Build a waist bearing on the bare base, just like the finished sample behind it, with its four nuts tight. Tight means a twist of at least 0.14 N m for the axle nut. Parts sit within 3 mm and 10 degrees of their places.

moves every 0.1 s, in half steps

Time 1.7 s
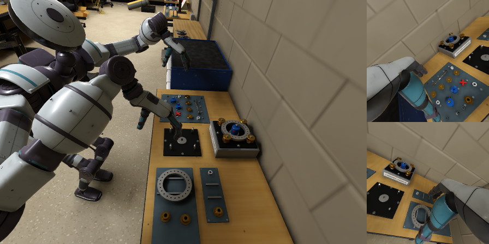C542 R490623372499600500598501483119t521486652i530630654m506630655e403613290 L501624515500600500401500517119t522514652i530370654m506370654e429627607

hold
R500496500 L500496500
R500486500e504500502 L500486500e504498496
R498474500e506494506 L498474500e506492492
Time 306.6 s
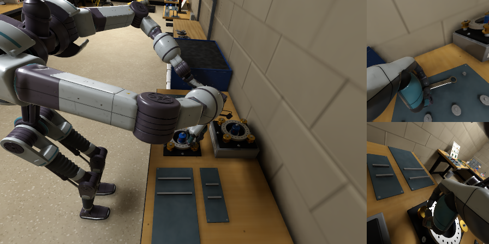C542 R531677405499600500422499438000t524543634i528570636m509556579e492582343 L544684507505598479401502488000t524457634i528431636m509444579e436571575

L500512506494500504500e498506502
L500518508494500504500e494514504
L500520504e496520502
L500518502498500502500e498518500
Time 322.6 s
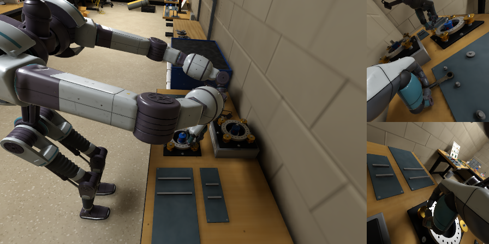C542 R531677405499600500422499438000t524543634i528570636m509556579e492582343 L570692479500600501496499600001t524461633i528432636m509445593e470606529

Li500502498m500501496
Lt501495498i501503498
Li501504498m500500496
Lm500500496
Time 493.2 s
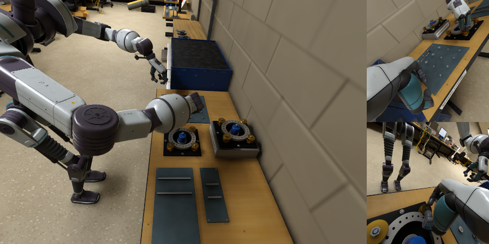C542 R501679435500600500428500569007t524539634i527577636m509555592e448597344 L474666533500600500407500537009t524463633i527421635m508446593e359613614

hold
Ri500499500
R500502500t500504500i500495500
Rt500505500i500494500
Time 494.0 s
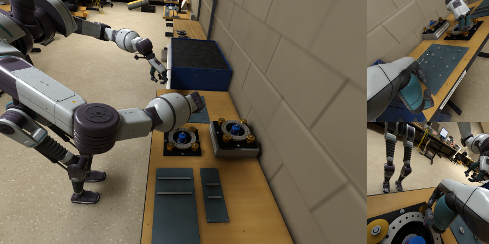C542 R500680435500600499427501569000t524546634i527573636m509555593e449597344 L473666533500600500407500537009t524463633i527421635m508446593e359613614

Rt500504499
Rt500500499i500498499
Rt501503498i501495498m500499499
Rt501505496i501492496m500499496
Rt502508496i502491496
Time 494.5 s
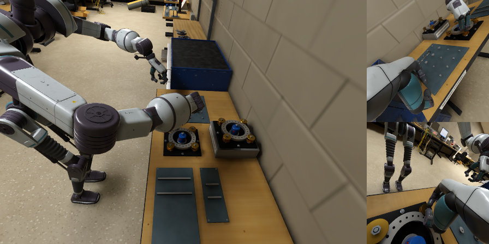C542 R500680435500600499427501569000t524546633i527573636m509554590e449597344 L474666533500600500407500537009t524463633i527421635m508446593e359613614

Rt501508496m500500496
R500500500500530500500t501507497i502492497m500500496
R502502500500574498500t500504498i500495498m500500496e462496432
R502502498502600498500i500496498m500500496
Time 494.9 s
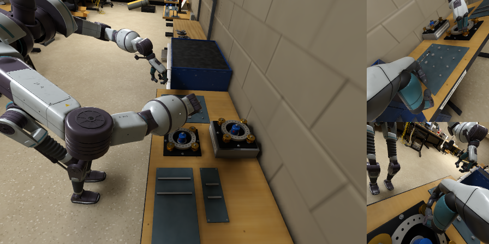C542 R501680435500600498453502588000t525545633i527572636m509554585e446597339 L474666533500600500407500537009t524463633i527421635m508446593e359613614

R500502498502600498500i500495498m500500496e449484417
R502502498504592498500t500507497i501494497m500500496e458474431
R500502500504578498500i501493497m500500496e471458448
R500502500504566498500t501509496m500501497
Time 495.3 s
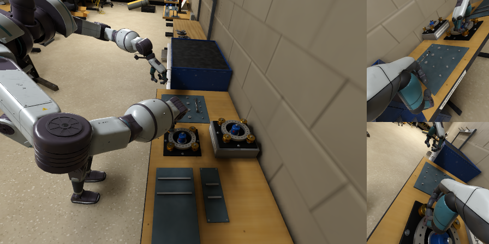C542 R501680434499600498513502599000t524544634i527571635m509554580e438591325 L473666533500600500407500537009t524463633i527421635m508446593e359613614

R500502500502558498500i501493496
R500502500502556498500m500502499
R500502500502556498500m500501499e477518479
R498502502502558498500e467556478
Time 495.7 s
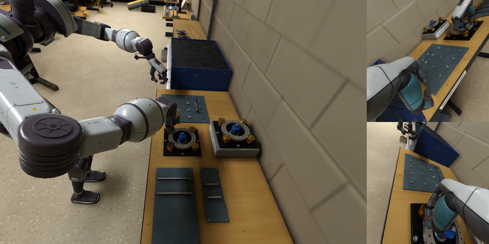C542 R501680434499600499551501586000t524544634i527571635m509556579e434588320 L473666533500600500407500537009t524463633i527421635m508446593e359613614

R498502502500560498500e467572484
R500502502500562498500
R500502500500568498500
R500502500500576498500
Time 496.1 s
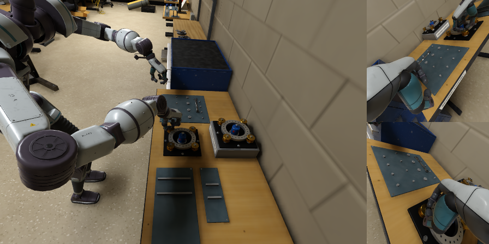C542 R501680433499600499584501555000t524544634i527571635m509556579e429600318 L473666533500600500407500537009t524463633i527421635m508446593e359613614

R500502502500578498500e505548524
R502500502500556496500
R502500502498526496500
hold
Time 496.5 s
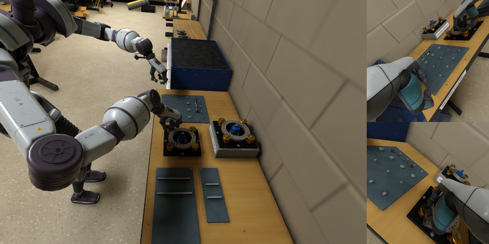C542 R500680433500600499597500525000t523544634i527571635m509556579e429607321 L473666533500600500407500537009t524463633i527421635m508446593e359613614

hold
R504500504500496500500t502508496i501495497
R502500506500492500500t501504499i501498499
R502500506500488500500t500499500i500501500
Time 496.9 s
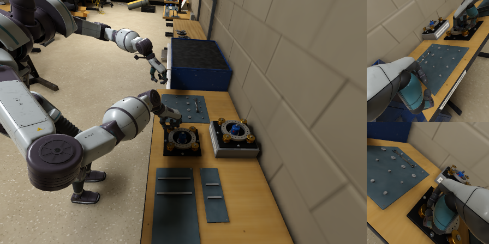C542 R500680433500600499596500529000t523544634i527571635m509556579e429607321 L473666533500600501407500537009t524463633i527421635m508446593e359613614

R500500504500488500500
R500500502500492500500t501499500
Rt501499500i500502500
Rt500497500i499503500
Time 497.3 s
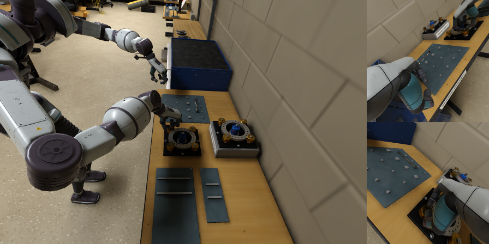C542 R500680434500600500594500533002t524543634i527573635m509556579e429606320 L474666533500600500407500537009t524463633i527421635m508446593e359613614

Rt500496500i499504500
R500502500m500499506
Rt501499499i500502500m500500507
Rm500500507
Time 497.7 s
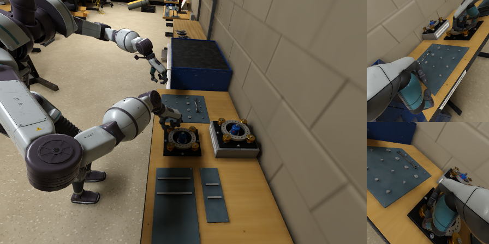C542 R500680434500600500594500533006t524539633i526576635m509555584e429606320 L474666533500600500407500537009t524463633i527421635m508446593e359613614

Rm500500507
Rt500505500i500497500m500499508
Ri500495500
hold
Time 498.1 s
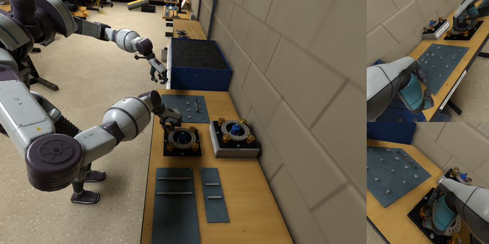C542 R500680434500600500594500533001t524543633i527573635m509554593e429606320 L474666533500600500407500537009t524463633i527421635m508446593e359613614

R500500498500500502500t500499500i501495500
Ri500495500
Ri500499500
Rt501506497i501494496m500500498
R498502500t502517492i503486491m500499496
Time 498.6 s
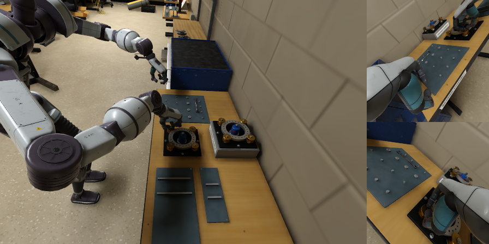C542 R500680433499600500594501533000t524543633i527570636m509554593e429606320 L474666533500600500407500537009t524463633i527421635m508446593e359613614

R500502500500518500500t504525486i505477484
R502502500500548500500t504528484i506475482m500500496e514522529
R502502500500566498500t505529483i506473481m500500496
R502502500498562498500m500500496
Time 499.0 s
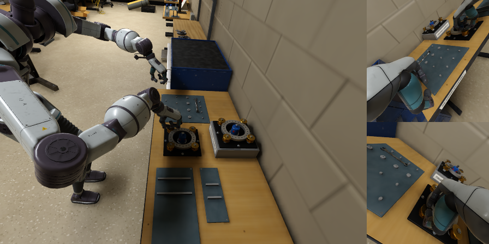C542 R500680433499600500600501507000t524543633i527570636m509554587e431609325 L473666533500600501407500537009t524463633i527421635m508446593e359613614

R502504500498554500500t505529482m500500496e521528543
R502504500498550500500m500500496
R502504500500550500500
R502504500500550500500m500500496
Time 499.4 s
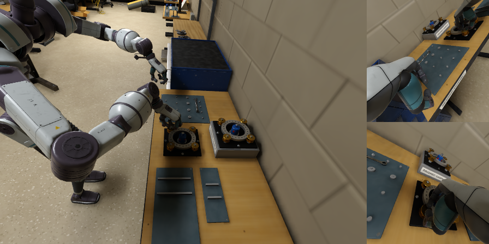C542 R500680433499600500596501471000t524543634i527570636m509554583e435615333 L473666533500600501407500537009t524463633i527421635m508446593e359613614

R502504500498550500500e521524547
R502504500498550500500
R502504500498550500500m500502498
R502504500498552500500
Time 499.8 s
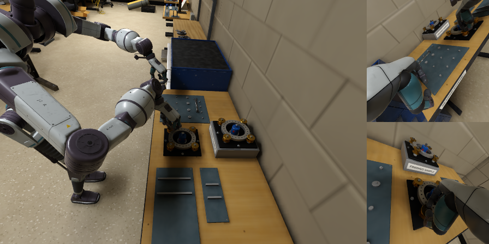C542 R499680433500600500580501440000t522543634i527570637m509555579e438620342 L473666533500600500407500537009t524463633i527421635m508446593e359613614

R502504498498542500500e513520543
hold
hold
hold
